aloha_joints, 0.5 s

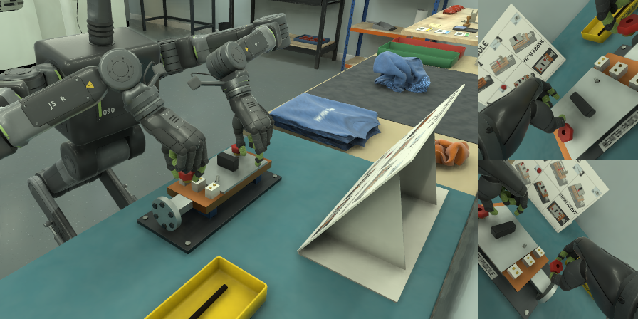R joints 101 46 -68 111 74 -83 41, 520 -137 980, 0 0 -100, 92 39 0, 12, tips 15 28 124, 16 65 125, 6 45 63, -10 42 56, -22 42 51. L joints 119 33 -97 112 71 -74 73, 517 59 939, 1 0 -100, -98 18 -1, 21, tips 11 -26 123, 15 -80 125, 6 -44 75, -10 -40 66, -21 -39 59. Torso joints 180. Base. Camera 991 -547 1375, -55 67 -50, 76 65 2
[2.075, 0.572, -1.696, 1.951, 1.233, -1.296, 1.278, 0.22, 0.011, -0.026, 0.123, 0.015, -0.080, 0.125, 0.006, -0.044, 0.075, -0.010, -0.040, 0.066, -0.021, -0.039, 0.059, 1.764, 0.794, -1.188, 1.938, 1.299, -1.453, 0.719, 0.12, 0.015, 0.028, 0.124, 0.016, 0.065, 0.125, 0.006, 0.045, 0.063, -0.010, 0.042, 0.056, -0.022, 0.042, 0.051, 0.180, 0.000, 0.000, 0.000]

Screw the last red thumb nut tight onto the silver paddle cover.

[2.081, 0.608, -1.695, 2.035, 1.225, -1.318, 1.325, 0.40, 0.018, -0.007, 0.125, 0.015, -0.080, 0.125, 0.006, -0.044, 0.075, -0.010, -0.040, 0.065, -0.022, -0.040, 0.059, 1.764, 0.793, -1.189, 1.937, 1.298, -1.453, 0.719, 0.00, 0.018, 0.045, 0.119, 0.017, 0.050, 0.120, 0.006, 0.045, 0.063, -0.011, 0.042, 0.056, -0.022, 0.042, 0.051, 0.181, 0.000, 0.000, 0.000]
